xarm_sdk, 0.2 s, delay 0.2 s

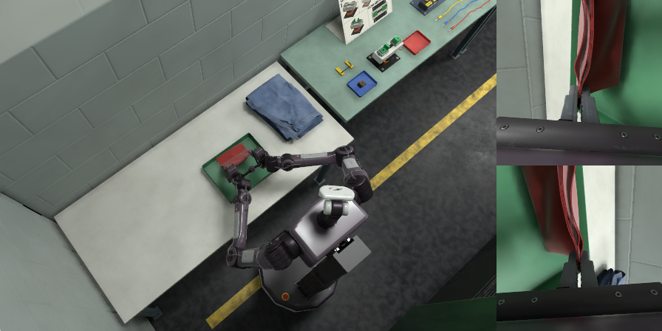R 622 -74 125, 78 4 -63, 63 -2 78, 4. L 628 78 121, 77 -11 -63, -63 4 -78, 4. Base. Camera -49 501 2206, 28 -23 -93, -62 -78 1
right.set_servo_cartesian([622.1, -74.1, 125.5, 128.8, -2.3, 91.2])
right.set_gripper_position(31)
left.set_servo_cartesian([628.3, 78.4, 120.9, -128.8, -2.1, -96.2])
left.set_gripper_position(33)
base.move(0.0, 0.0, 0.0)

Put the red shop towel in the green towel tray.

right.set_servo_cartesian([611.6, -76.9, 116.2, 128.9, -1.9, 91.4])
right.set_gripper_position(1)
left.set_servo_cartesian([617.5, 77.5, 112.5, -128.9, -1.6, -95.6])
left.set_gripper_position(0)
